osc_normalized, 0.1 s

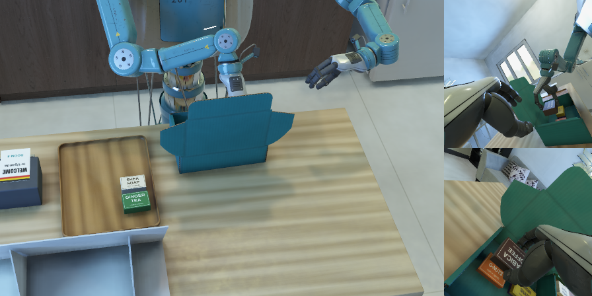R 457 60 910, 0 0 -100, 100 -1 0, 47, tips 15 16 124, 22 78 125, 4 78 125. L 456 275 1008, 4 -71 -71, -38 64 -67, 47, tips 15 -15 125, 21 -78 126, 4 -78 125. Base. Camera 1735 -355 2222, -66 19 -73, 23 97 5

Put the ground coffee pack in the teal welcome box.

[-0.002, 0.003, -0.088, 0.000, 0.000, 0.000, 0.32, 0.000, 0.000, 0.000, 0.000, 0.000, 0.000, 0.000, 0.000, 0.000, 0.000, 0.000, 0.000, 0.000, 0.000, 0.000, 0.03, 0.000, 0.000, 0.000, 0.000, 0.000, 0.000, 0.000, 0.000, 0.000, 0.000, 0.000, 0.000]
